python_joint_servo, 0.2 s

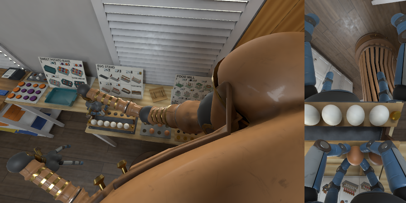R joints -11 29 -27 75 13 -101 33, 661 70 127, 0 0 -100, 100 7 0, 37, tips 0 -29 178, 29 0 178, 0 28 178, -28 -1 178. L joints -3 -6 27 119 3 -113 127, 434 418 131, 0 0 -100, 86 -50 0, 195, tips 0 110 179, 110 0 179, 0 -110 179, -110 0 179. Torso joints 562. Base. Camera 91 -35 990, 42 -28 -86, -56 -83 0
right.servo_j([-0.193, 0.512, -0.465, 1.312, 0.226, -1.766, 0.581])
right.gripper.move(0.037)
right.move_thumb(0.000, -0.029, 0.178)
right.move_index(0.029, 0.000, 0.178)
right.move_middle(0.000, 0.028, 0.178)
right.move_ring(-0.028, -0.001, 0.178)
left.servo_j([-0.046, -0.111, 0.473, 2.072, 0.057, -1.973, 2.214])
left.gripper.move(0.195)
left.move_thumb(0.000, 0.110, 0.179)
left.move_index(0.110, 0.000, 0.179)
left.move_middle(0.000, -0.110, 0.179)
left.move_ring(-0.110, 0.000, 0.179)
torso.move(0.562)
base.move(0.000, 0.000, 0.000)

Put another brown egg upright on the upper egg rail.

right.servo_j([-0.194, 0.513, -0.464, 1.304, 0.226, -1.760, 0.581])
right.gripper.move(0.036)
right.move_middle(0.000, 0.029, 0.179)
left.servo_j([-0.047, -0.110, 0.473, 2.072, 0.057, -1.974, 2.214])
